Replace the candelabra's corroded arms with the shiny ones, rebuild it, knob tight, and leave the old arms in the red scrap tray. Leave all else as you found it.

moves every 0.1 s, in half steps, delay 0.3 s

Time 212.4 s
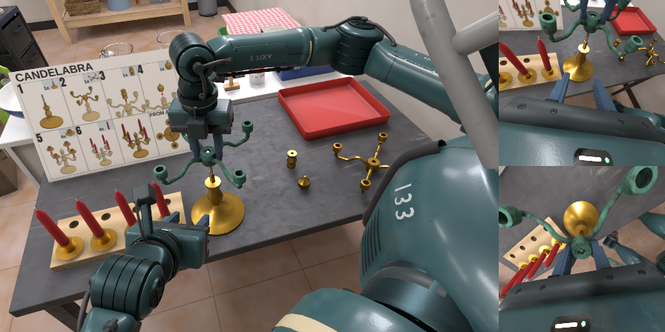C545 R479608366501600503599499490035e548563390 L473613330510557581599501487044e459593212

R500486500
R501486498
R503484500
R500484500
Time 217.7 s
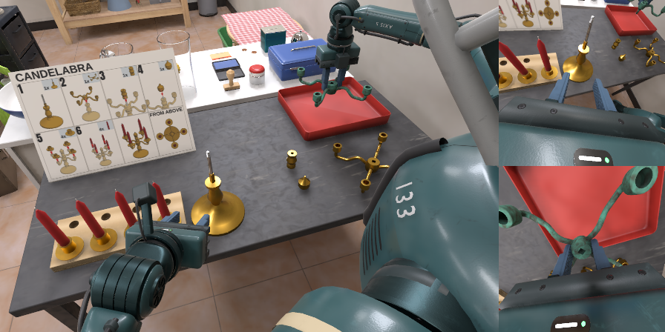C545 R561626459500600502598499518035e617572409 L473613330510557581599501487044e459593212

R515542529
R510542517
R504542508
R500542503
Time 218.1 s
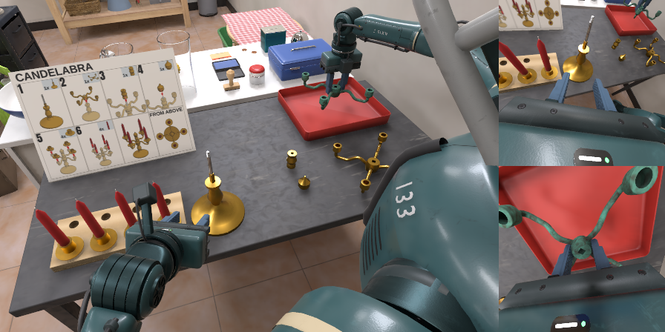C545 R566634469500600502597500523035e612575410 L473613330510557581599501487044e459593212

R498536499
R498528499
R500520500
R500510500
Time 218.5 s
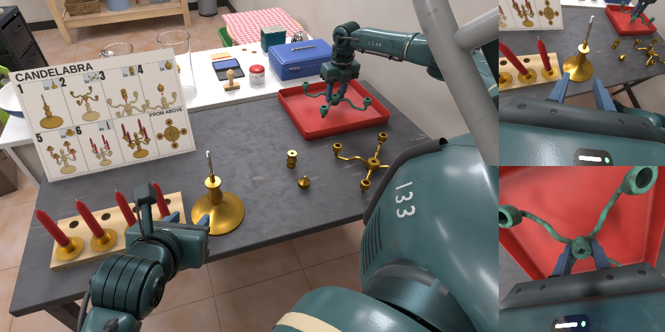C545 R568645472500600503597499523035e609580410 L473613330510557581599501487044e459593212

R500502500
hold
hold
hold
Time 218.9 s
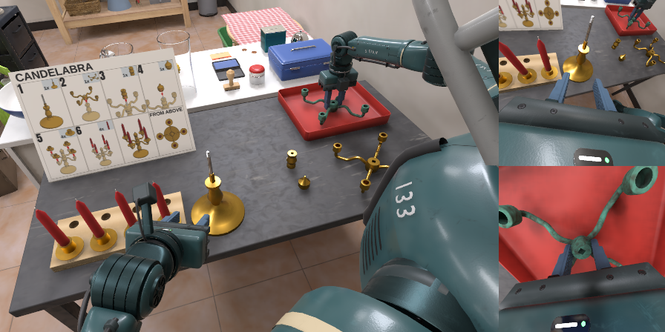C545 R568652472500600503597499523035e607582409 L473613330510557581599501487044e459593212

hold
R498498499
R500500500
R500502500
R500502500
R500504500
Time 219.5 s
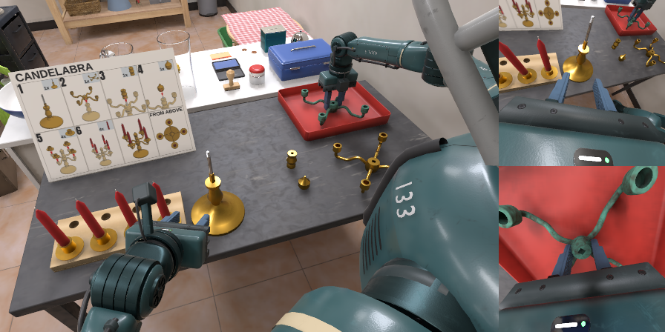C545 R568652472500600503597499523035e607582409 L473613330510557581599501487044e459593212

R500504500
R500506500
R500508500
R500498500500500500500
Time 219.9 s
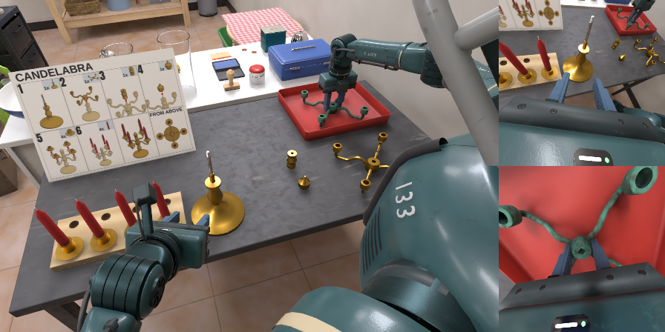C545 R568653472500600503597499523035e607583409 L473613330510557581599501487044e459593212

hold
hold
hold
hold
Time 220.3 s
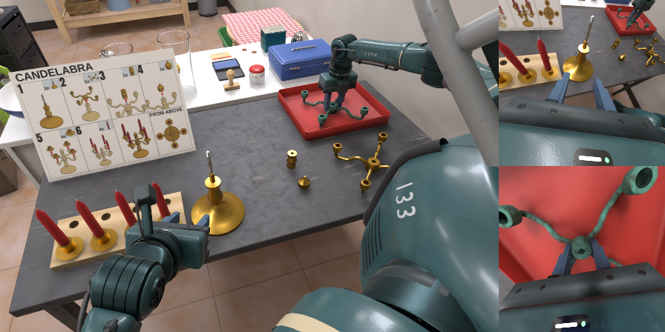C545 R568653472500600503597500523035e607583409 L473613330510557581599501487044e459593212

hold
R500500500500500500520
hold
hold
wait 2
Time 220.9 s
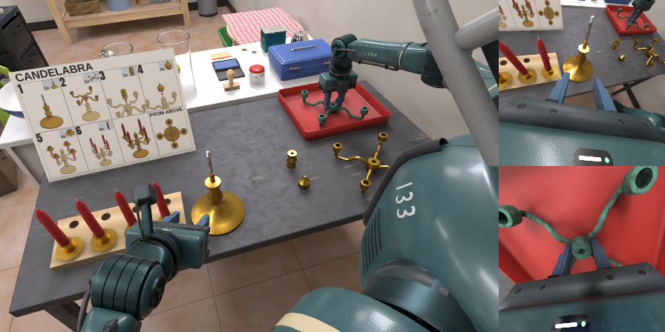C545 R568653472500600503597500523040e607583409 L473613330510557581599501487044e459593212

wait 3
R501496498
R501488498
R501476498
R500466497
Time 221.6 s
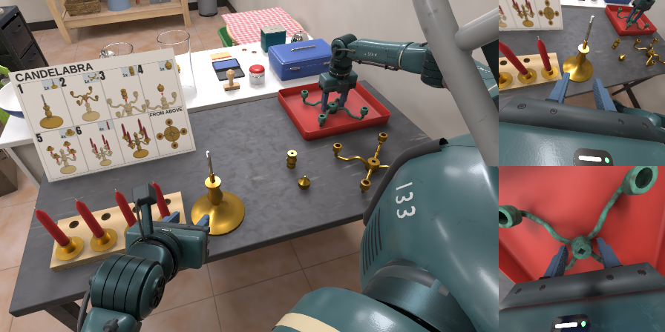C545 R568653472500600503597500523055e607583409 L473613330510557581599501487044e459593212

R501458496
R502452494
R501452488
R504454481
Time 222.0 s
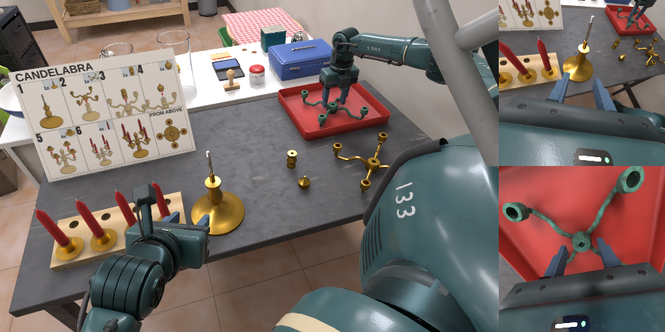C545 R568649472500600503597500524055e609581410 L473613330510557581599501487044e459593212

R509464459
R513474440
R517486428497498500500
R518494420
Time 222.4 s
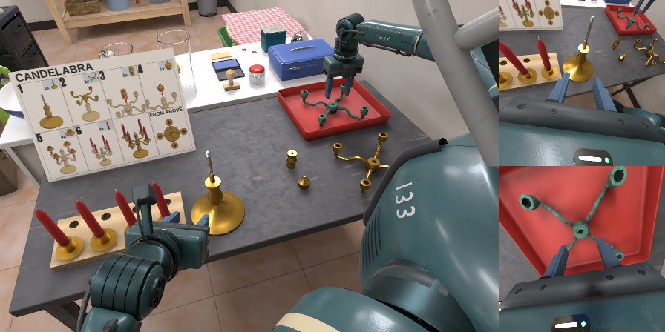C545 R569637468500600503597499523055e615577409 L473613330510557581599501487044e459593212

R519498419500498500500
R518498420500498500500
R518500420
R518502420
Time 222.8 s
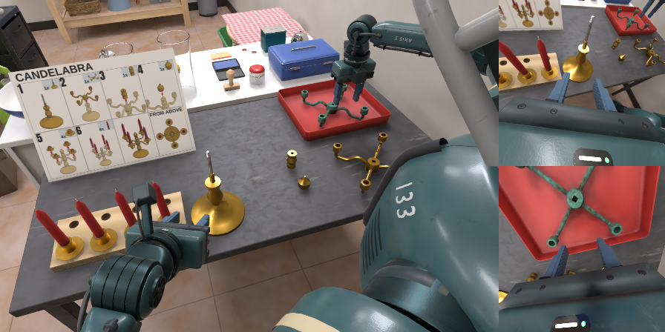C545 R573634452500600503597499524055e629574406 L473613330510557581599501487044e459593212

R517500418497498500500
R517500418
R518500420
R518500420
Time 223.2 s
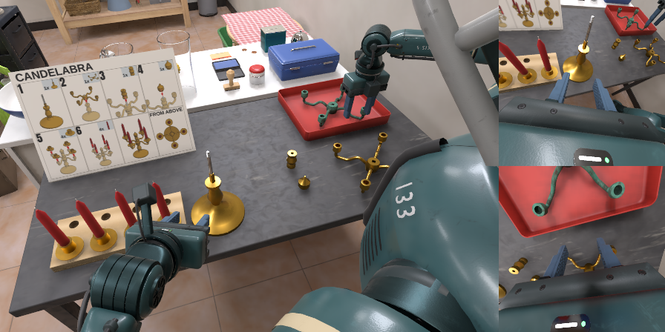C545 R576634437500600504597499525055e641572400 L473613330510557581599501487044e459593212

R518500420500498500500
R517504425
R514518438
R511532453497500500500
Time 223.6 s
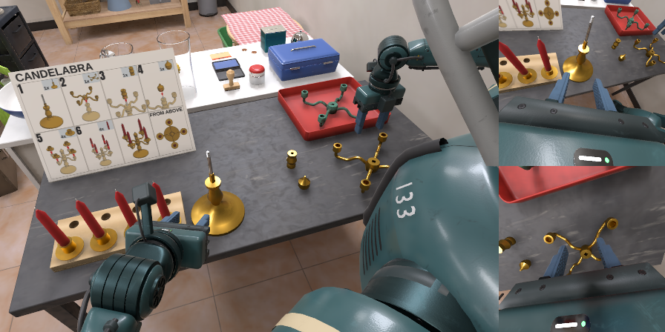C545 R580634419500600503597500526055e650570394 L473613330510557581599501487044e459593212

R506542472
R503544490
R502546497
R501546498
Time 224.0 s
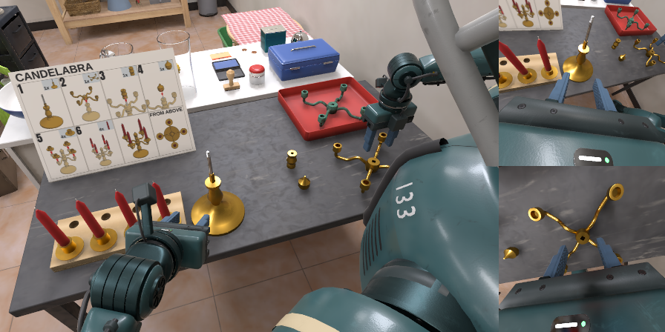C545 R584639404500600503596500527055e655568389 L473613330510557581599501487044e459593212

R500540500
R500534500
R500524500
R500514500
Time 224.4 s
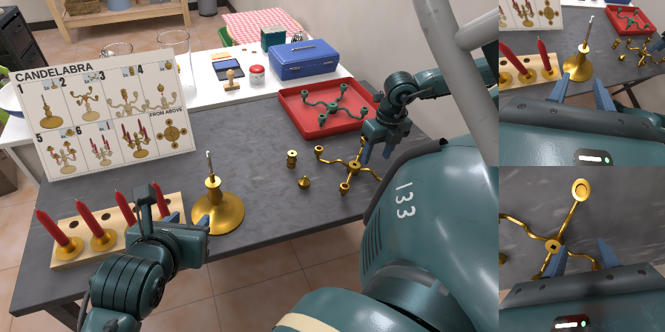C545 R584649404500600503596500527055e654570391 L473613330510557581599501487044e459593212

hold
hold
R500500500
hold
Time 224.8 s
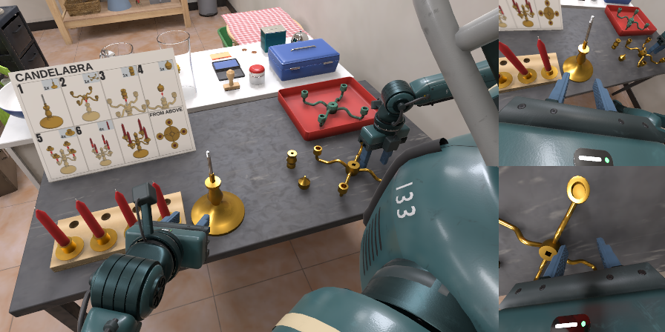C545 R584653404499600503596500527055e653571392 L473613330510557581599501487044e459593212

hold
R500498500
R500494500
R500488500
R500482500
R502478501
R502476501
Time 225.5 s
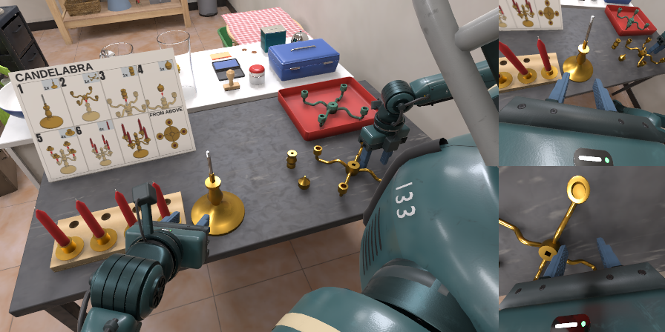C545 R584653404500600503596500527055e653571392 L473613330510557581599501487044e459593212

R493478500
R485482496
R476490495
R469496494
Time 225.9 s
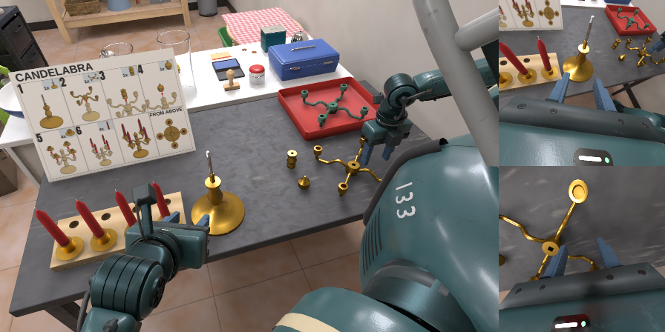C545 R584648404499600503596500527055e654570390 L473613330510557581599501487044e459593212

R466500495
R468500493
R466500492
R466502495e469506521
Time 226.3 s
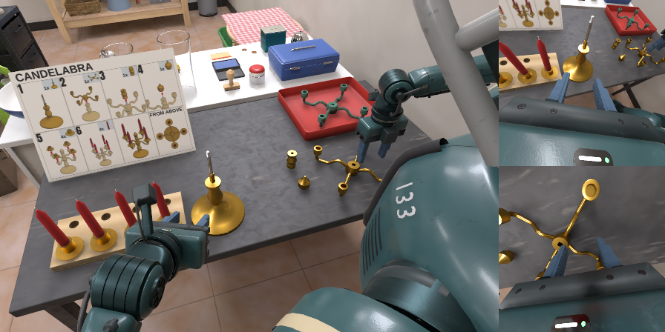C545 R579646403500600503596500527055e651571393 L473613330510557581599501487044e459593212

R474508495
R481516496
R491522496
R496524499
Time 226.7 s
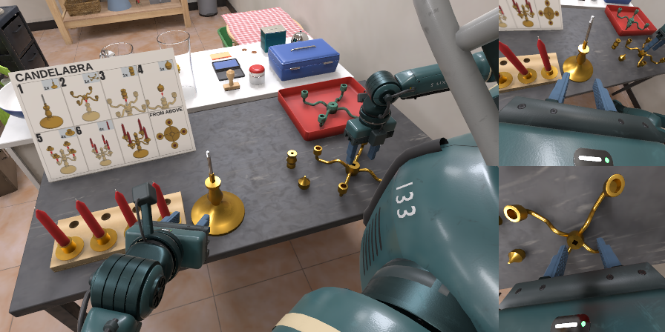C545 R573646401500600503596500527055e644574398 L473613330510557581599501487044e459592212

R500522500
R502518501
R500512500
R500508500
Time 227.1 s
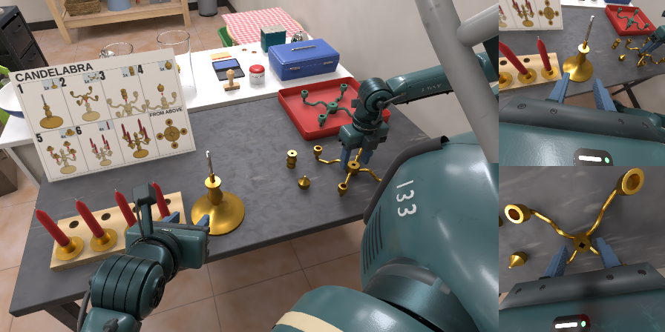C545 R569650401500600503596500527055e641576400 L473613330510557581599501487044e459592212

hold
hold
hold
R500502500500500500503
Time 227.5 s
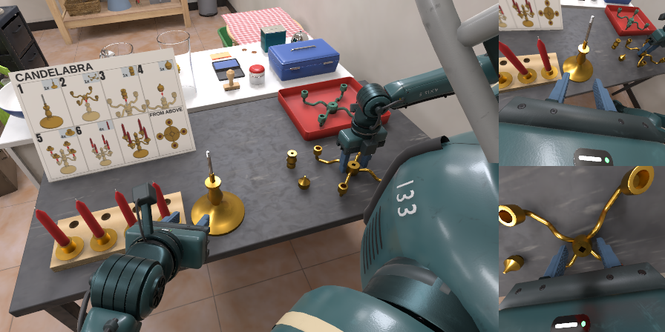C545 R569653401500600503596500527055e641576400 L473613330510557581599501487044e459592212

R500504500500500500494
R500506500
R500506500
hold
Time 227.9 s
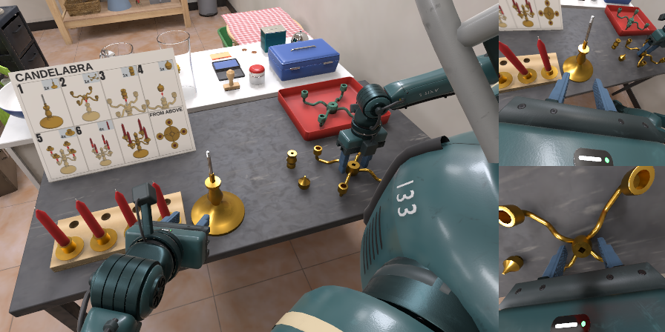C545 R570653401499600503596500527058e641576400 L473613330510557581599501487044e459592212

hold
R500500500500500500460
R500500500500500500460
R500500500500500500460
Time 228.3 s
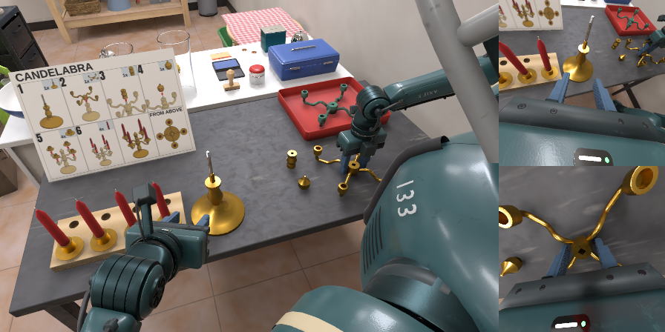C545 R570654401500600503596500527049e640577400 L473613330510557581599501487044e459592212

hold
hold
hold
R500494500
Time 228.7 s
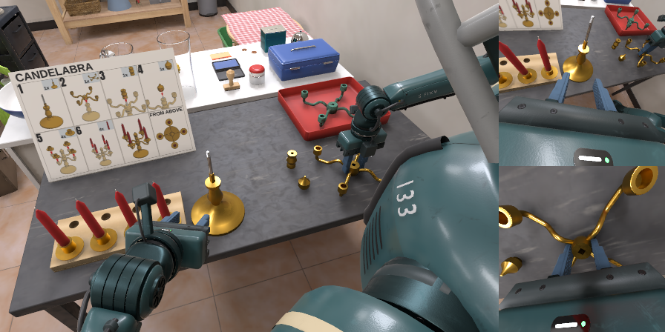C545 R570654401500600503596500527035e640577400 L473613330510557581599501487044e459592212

R500488500
R500474500
R500460500
R500448500
R501444498
R500444500
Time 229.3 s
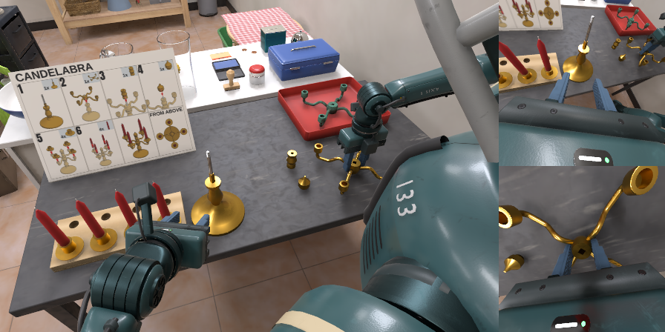C545 R570651401500600502596500527035e641576399 L473613330510557581599501487044e459592212

R500444500
R498446499
R496446499
R493446500
